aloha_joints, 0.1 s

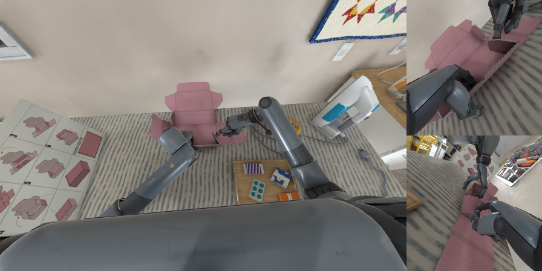R joints 9 28 -11 98 77 -82 -71, 483 -160 932, 2 24 -97, 4 97 24, 0, tips 35 77 95, 30 113 119, 6 40 65, -13 38 59. L joints 1 20 -47 115 -4 -79 41, 424 41 928, -14 2 -99, -97 20 14, 48, tips 17 -15 123, 27 -79 124, 6 -80 124, -15 -79 121. Torso joints 813. Base. Head -5 59. Camera 113 -5 1553, 51 -4 -86, -8 -100 0
[0.025, 0.344, -0.827, 2.013, -0.064, -1.374, 0.710, 0.50, 0.017, -0.015, 0.123, 0.027, -0.079, 0.124, 0.006, -0.080, 0.124, -0.015, -0.079, 0.121, 0.149, 0.482, -0.187, 1.709, 1.349, -1.436, -1.241, 0.00, 0.035, 0.077, 0.095, 0.030, 0.113, 0.119, 0.006, 0.040, 0.065, -0.013, 0.038, 0.059, 0.813, 0.000, 0.000, 0.000, -0.079, 1.032]

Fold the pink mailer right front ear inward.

[0.033, 0.338, -0.824, 1.981, -0.042, -1.376, 0.707, 0.59, 0.017, -0.016, 0.123, 0.027, -0.092, 0.124, 0.006, -0.083, 0.125, -0.016, -0.079, 0.121, 0.088, 0.436, -0.215, 1.785, 1.264, -1.373, -1.167, 0.00, 0.036, 0.077, 0.095, 0.031, 0.119, 0.117, 0.006, 0.040, 0.065, -0.013, 0.038, 0.059, 0.812, 0.000, 0.000, -0.001, -0.077, 1.031]
